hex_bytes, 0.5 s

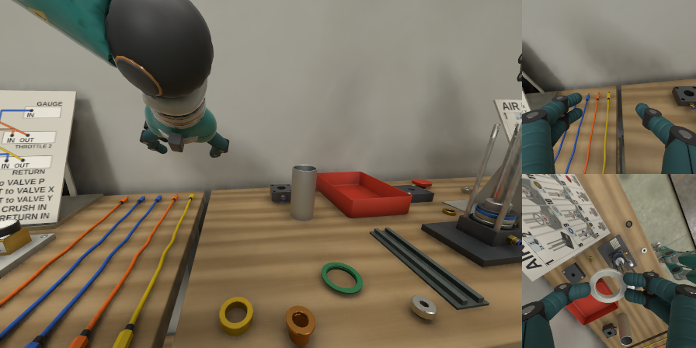R 465 -47 350, 1 100 -1, -36 0 -93, 40, tips 0 -31 130, 12 25 131, -12 26 131. L -135 63 372, -26 47 84, 96 23 17, 74, tips 0 46 146, 12 -45 147, -12 -45 146. Base. Head -9 17. Camera 239, 0 30 96, 100 0 0

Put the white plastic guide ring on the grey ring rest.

31F9EA996800800800CCF800800800800800800800800800800800800800800800687800800800800800800800800800800800800800800
